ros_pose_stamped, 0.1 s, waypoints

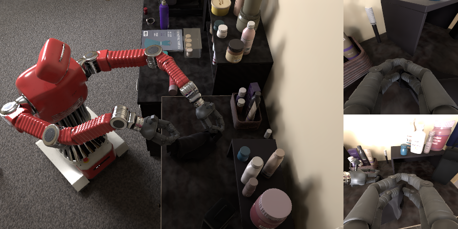R 829 157 239, 72 54 -43, 60 -80 0, 0, tips 18 -4 146, 18 6 147, -18 7 146, -18 -9 145. L 890 403 73, 84 1 -54, 1 -100 0, 0, tips 19 3 148, 18 -6 149, -18 -9 147, -18 9 147. Camera 1248 -284 1300, -39 40 -83, 72 70 0
right_pose: {position: {x: 0.8293, y: 0.1565, z: 0.2387}, orientation: {x: -0.800, y: -0.270, z: -0.508, w: 0.169}}
right_gripper: {position: 0.0000}
right_thumb: {thumb_x: 0.0184, thumb_y: -0.0035, thumb_z: 0.1463}
right_index: {index_x: 0.0184, index_y: 0.0058, index_z: 0.1474}
right_middle: {middle_x: -0.0184, middle_y: 0.0075, middle_z: 0.1458}
right_ring: {ring_x: -0.0184, ring_y: -0.0094, ring_z: 0.1452}
left_pose: {position: {x: 0.8896, y: 0.4026, z: 0.0734}, orientation: {x: -0.878, y: -0.004, z: -0.478, w: 0.001}}
left_gripper: {position: 0.0000}
left_thumb: {thumb_x: 0.0190, thumb_y: 0.0027, thumb_z: 0.1475}
left_index: {index_x: 0.0184, index_y: -0.0064, index_z: 0.1488}
left_middle: {middle_x: -0.0184, middle_y: -0.0086, middle_z: 0.1471}
left_ring: {ring_x: -0.0184, ring_y: 0.0090, ring_z: 0.1472}

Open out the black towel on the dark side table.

right_pose: {position: {x: 0.8611, y: 0.1350, z: 0.1963}, orientation: {x: -0.802, y: -0.275, z: -0.502, w: 0.172}}
right_thumb: {thumb_x: 0.0184, thumb_y: 0.0207, thumb_z: 0.1316}
right_index: {index_x: 0.0184, index_y: -0.0309, index_z: 0.1217}
right_middle: {middle_x: -0.0184, middle_y: -0.0242, middle_z: 0.1250}
right_ring: {ring_x: -0.0184, ring_y: 0.0213, ring_z: 0.1268}
left_pose: {position: {x: 0.8891, y: 0.4054, z: 0.0605}, orientation: {x: -0.879, y: -0.005, z: -0.478, w: 0.002}}
left_thumb: {thumb_x: 0.0188, thumb_y: -0.0240, thumb_z: 0.1303}
left_index: {index_x: 0.0184, index_y: 0.0335, index_z: 0.1210}
left_middle: {middle_x: -0.0184, middle_y: 0.0268, middle_z: 0.1237}
left_ring: {ring_x: -0.0184, ring_y: -0.0280, ring_z: 0.1236}
